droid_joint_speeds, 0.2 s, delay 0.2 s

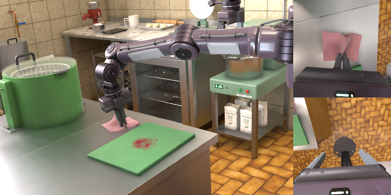R joints 162 4 -124 107 -37 61 -159, 374 31 1152, 0 0 -100, 0 -100 0, 110. L joints 93 21 -143 22 -71 58 78, 631 389 898, -6 -16 -99, -32 -93 17, 5. Torso joints 710. Camera -353 1247 1443, 66 -67 -33, -73 -68 -9

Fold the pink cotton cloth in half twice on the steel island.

[0.00, 0.00, 0.00, 0.00, 0.00, 0.00, 0.00, 0.00, 0.11, 0.03, 0.00, 0.14, -0.01, -0.03, 0.05, 0.96, 0.001]
